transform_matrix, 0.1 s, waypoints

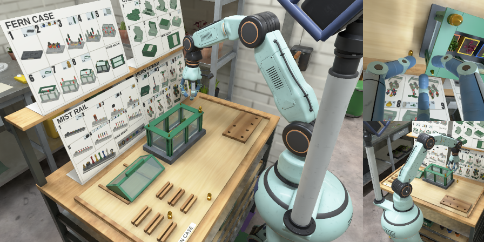R 537 -168 192, 0 6 -100, 34 94 5, 30, tips 0 -23 147, 20 12 147, -20 12 147. Base. Camera -25 793 810, 44 -69 -57, -84 -54 0
matrix: -0.939 0.345 -0.003 0.537 0.344 0.937 0.059 -0.168 0.024 0.054 -0.998 0.192; gripper: 0.030; thumb: 0.000 -0.023 0.147; index: 0.020 0.012 0.147; middle: -0.020 0.012 0.147
base: 0.000 0.000 0.000

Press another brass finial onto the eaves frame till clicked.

matrix: -0.993 0.119 -0.007 0.566 0.118 0.990 0.082 -0.185 0.017 0.081 -0.997 0.174; gripper: 0.031; index: 0.021 0.012 0.147
